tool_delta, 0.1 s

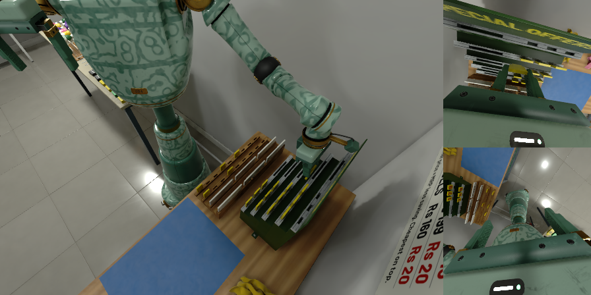R -388 244 400, 0 100 0, -100 0 3, 110. L 258 562 308, 17 97 -16, -70 0 -72, 35. Base. Camera 959, -3 82 57, 100 3 0

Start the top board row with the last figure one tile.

R500500500500500500500 L541519494500501500490 B500500500
